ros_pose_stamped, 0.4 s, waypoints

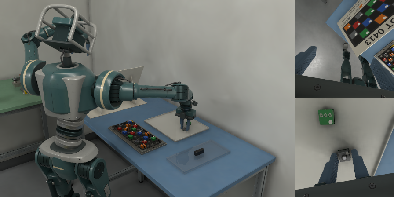R 493 -448 21, 0 0 -100, -16 -99 0, 28. L 479 250 408, 0 0 -100, 0 -100 0, 110. Base. Camera -1090 -883 910, 84 36 -40, 39 -92 0
right_pose: {position: {x: 0.4931, y: -0.4485, z: 0.0214}, orientation: {x: 0.997, y: -0.079, z: -0.001, w: 0.002}}
right_gripper: {position: 0.0279}
left_pose: {position: {x: 0.4794, y: 0.2504, z: 0.4076}, orientation: {x: 1.000, y: 0.000, z: 0.000, w: 0.000}}
left_gripper: {position: 0.1100}
base: {forward: 0.0000, left: 0.0000, turn_left: 0.000}

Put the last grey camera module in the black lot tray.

right_pose: {position: {x: 0.4930, y: -0.4484, z: 0.0234}, orientation: {x: 0.997, y: -0.079, z: 0.000, w: 0.002}}
right_gripper: {position: 0.0161}
left_pose: {position: {x: 0.4793, y: 0.2505, z: 0.4076}, orientation: {x: 1.000, y: 0.000, z: 0.000, w: 0.000}}
base: {forward: -0.0001, left: 0.0001, turn_left: 0.000}
